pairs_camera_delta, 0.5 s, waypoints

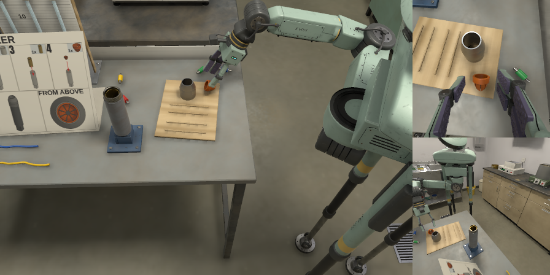R 20 -205 1128, -50 55 67, -10 -80 59, 57. Base. Camera 859, 1 -59 -81

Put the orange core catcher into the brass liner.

position x=-12 y=-7 z=-10 rotation rx=+1.8 ry=+19.1 rz=-11.1 | base forward=+0 left=+0 turn_left=+0.0
